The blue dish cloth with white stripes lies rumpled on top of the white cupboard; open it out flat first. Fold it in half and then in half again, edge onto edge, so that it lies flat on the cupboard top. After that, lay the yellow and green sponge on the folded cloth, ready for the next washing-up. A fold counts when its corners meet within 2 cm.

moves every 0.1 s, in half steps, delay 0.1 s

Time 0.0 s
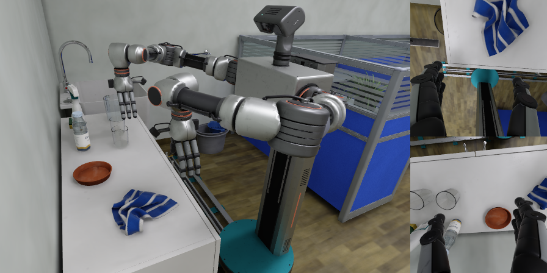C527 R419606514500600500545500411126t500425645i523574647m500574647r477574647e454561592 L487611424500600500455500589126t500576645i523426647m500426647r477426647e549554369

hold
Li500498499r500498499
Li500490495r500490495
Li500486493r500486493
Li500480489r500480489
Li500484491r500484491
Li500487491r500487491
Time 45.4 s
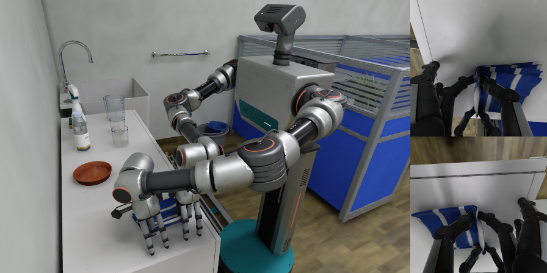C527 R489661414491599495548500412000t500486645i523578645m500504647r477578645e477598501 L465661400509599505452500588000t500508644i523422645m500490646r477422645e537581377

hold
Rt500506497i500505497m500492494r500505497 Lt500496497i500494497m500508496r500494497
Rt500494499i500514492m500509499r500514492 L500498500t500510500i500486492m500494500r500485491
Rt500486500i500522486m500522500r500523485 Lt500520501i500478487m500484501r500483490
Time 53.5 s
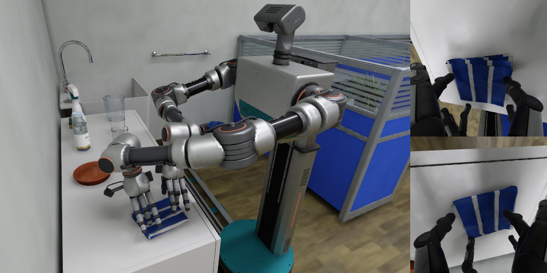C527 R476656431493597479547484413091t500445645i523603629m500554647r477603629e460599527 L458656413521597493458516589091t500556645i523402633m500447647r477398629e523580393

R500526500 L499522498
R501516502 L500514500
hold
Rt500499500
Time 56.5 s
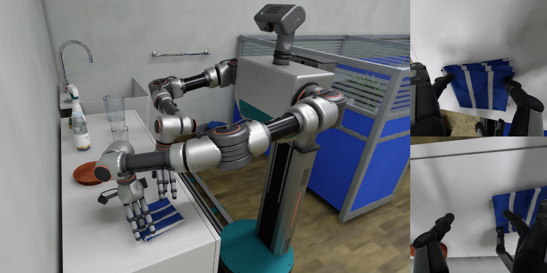C527 R463653449484599495545503411092t500444645i523603629m500554647r477603629e455592535 L454660411521598494458515590091t500556645i523402633m500447647r477398629e521583398

R478526521
R489520512
hold
hold
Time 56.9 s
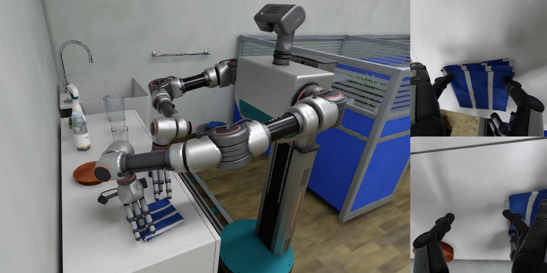C527 R459657454484599498544505410092t500444645i523603629m500554647r477603629e454593539 L454660411521598494458515590091t500555645i523402633m500447647r477398629e521583398

hold
hold
R501512494
R504524491
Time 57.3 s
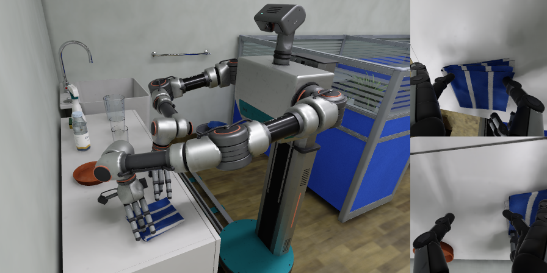C527 R459657453484599498544505410092t500444645i523603629m500554647r477603629e454593539 L454660411521598494458515590091t500556645i523402633m500447647r477398629e521583398

R503526493
R502524499
R500516500
Lt500499501
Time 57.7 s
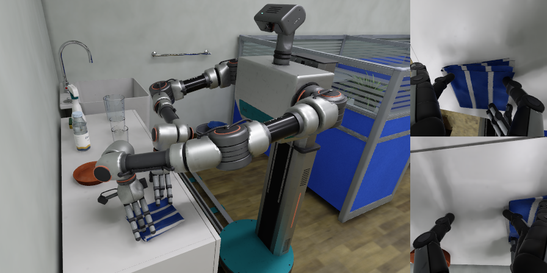C527 R460662452484599498544505410092t500444645i523603629m500554647r477603629e455596538 L454660410521598494458515590091t500556645i523402633m500447647r477398629e521583398

hold
R498504501503500501500
hold
R500506500
L498504497
L495504496t500499500
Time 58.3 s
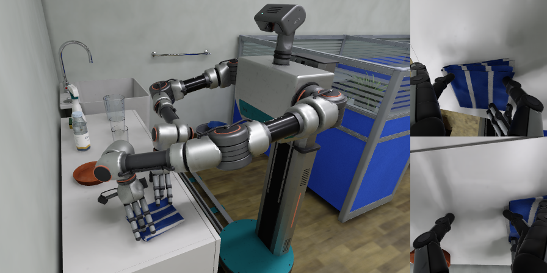C527 R460662452483599498544505410092t500444645i523603629m500554646r477603629e455596538 L454660410521598494458515590091t500556645i523402633m500447647r477398629e521583398

L492504495
L491504494
L491504494
L493504493
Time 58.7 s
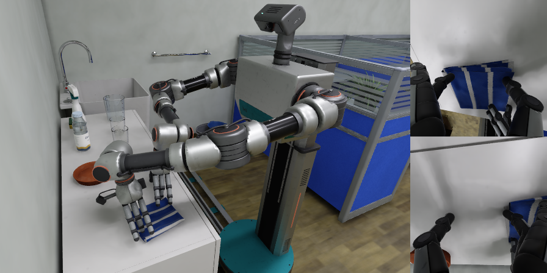C527 R460662452483599498544505410092t500444645i523603629m500554646r477603629e455596538 L453660410521598494459515590091t500555645i523402633m500447647r477398629e520583399

hold
Rm500501500
L499504498
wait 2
L497504495
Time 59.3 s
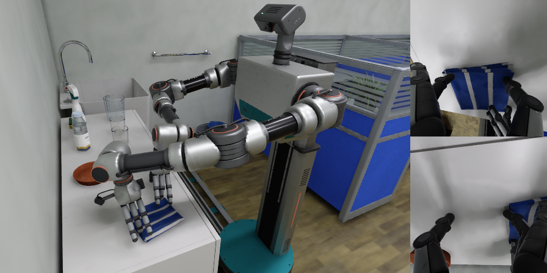C527 R460662452483599498544505410092t500444645i523603629m500554646r477603629e455596538 L452660409521598494458515590091t500555645i523402633m500447647r477398629e519583400

L495504492
L495504492
Rm500500501 L492504491
L492504491
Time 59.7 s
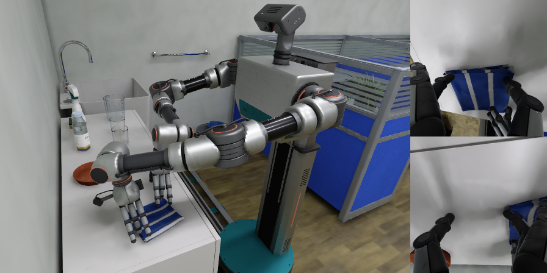C527 R460662452484599498544505410092t500444645i523603629m500554646r477603629e455596538 L451660408521598494458515590091t500556645i523402633m500447647r477398629e519584401

L494504490
L494504490
L495504492
hold
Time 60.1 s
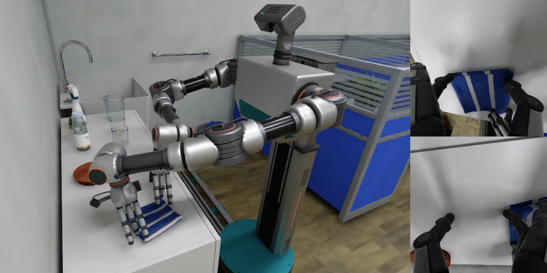C527 R460662452484599497544505410092t500444645i523603629m500554647r477603629e455596538 L450660406521598494458515590091t500556645i523402633m500447647r477398629e518584403

Lt500500499
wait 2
R496486505 L499478498t500499500
R493466511m500501500 L501452497
R490446521 L503436493
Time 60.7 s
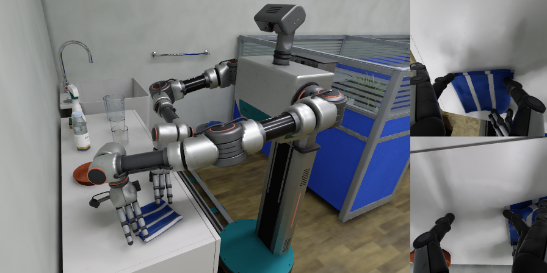C527 R459660453484599498544505410093t500444645i523603629m500554647r477603629e454594539 L450657406521598493458515590092t500556644i523402633m500447647r477398629e518581401

R487432527 L512430490t500500501
R486430530501500497500m500499500e485456529 L527434483500500504500
R485434529501500494500e487456527 L545442469503500508500
R484438527502500492500e492476514 L561446459505498508500e571452410
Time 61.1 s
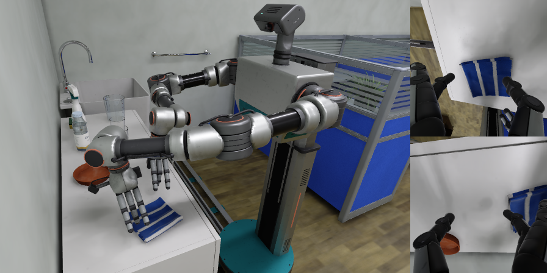C527 R457647458484599498544505410093t500444645i523603629m500555647r477603629e452588544 L453644404519598492458515589091t500556645i523402633m500447647r477398629e522574394

R484440524502500489500e491466527 L573446454505498508500
R486442526502500489500 L575446455506500510500
R484440527502500492500 L575446455506500510500
R486442526502500492500 L574448456505498508500
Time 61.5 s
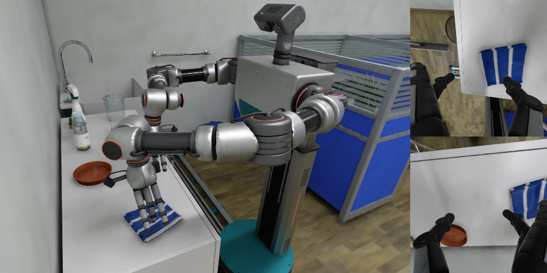C527 R453632465492600499545503411092t500444645i523603629m500554647r477603629e449579552 L470630393510599496457508590092t500556645i523402633m500447647r477398629e546562370

R484444524502500492500 L570450458504498510500
R485450521502500492500 L561456461503500508500
R487458520502500492500 L552462467504500507500
R491466515 L542470473
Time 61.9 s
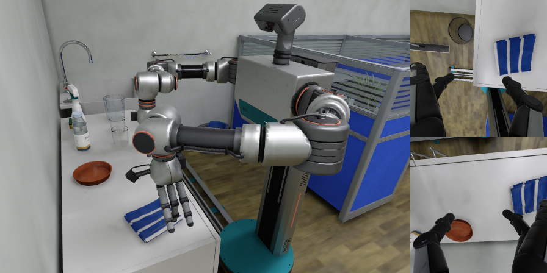C527 R451621470497600499545501411092t500444645i523603629m500554647r477603629e449574555 L483621385503600498456503590091t500556645i523402633m500447647r477398629e560559362

R493474511502502496500 L532478480504500502500
L517488489
R498498501 L505496497500500500500
hold
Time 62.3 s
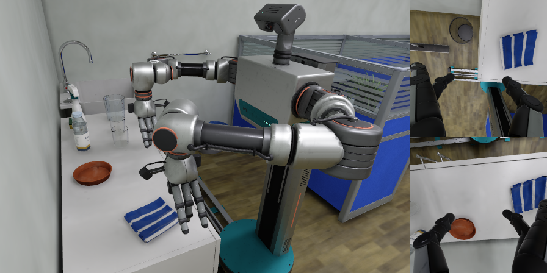C527 R449615472500600500545500410092t500444645i523603629m500554647r477603629e448571557 L490615381500600500456499590091t500556645i523402633m500447647r477398629e570558358

hold
hold
Rt500497501i500496504m500503501r500496504
Rt500491502i500487510m500510501r500487510
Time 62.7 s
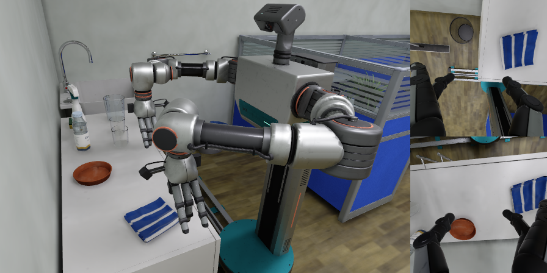C527 R449615472500600500545500410092t500444645i523603629m500554647r477603629e448571557 L490615381500600500455500590091t500556645i523402633m500447647r477398629e570558358

Rt500484501i500478515m500512501r500480514
Rt500485500i500476514m500512500r500479513
Rt500490499i500482509m500510499r500481509
Rt500493499m500508499
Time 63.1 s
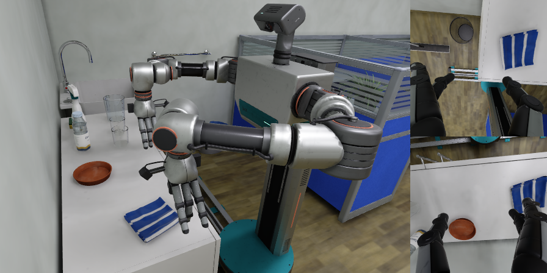C527 R449615472500600500545500410120t500429646i523581644m500567648r477583643e448571557 L490615381500600500455500590091t500556645i523402633m500447647r477398629e570558358

Rt500496499
Ri500498501r500498501
hold
B500497505
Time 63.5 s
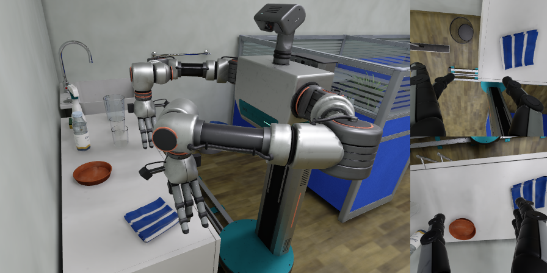C527 R449615472500600500545500410126t500425645i523575646m500574647r477574646e448571557 L490615381500600500455500590091t500556645i523402633m500447647r477398629e570558358

B500490515
B500483525
B500476535
B499470544
